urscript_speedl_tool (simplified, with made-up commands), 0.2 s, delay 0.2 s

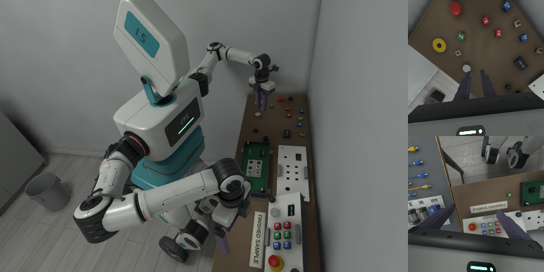R -15 698 348, 0 100 0, 53 0 85, 128. L 181 790 1043, 0 100 -1, 61 0 -79, 28. Base. Camera 868, -11 67 74, 99 16 0

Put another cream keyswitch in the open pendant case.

right: speedl(in_tool([0.000, 0.000, 0.000, 0.00, 0.00, 0.00]), a=5)
right: rq_move(0)
left: speedl(in_tool([0.100, -0.065, 0.065, 0.01, 0.01, -0.40]), a=5)
left: rq_move(200)
set_base([0.000, 0.000, 0.00])
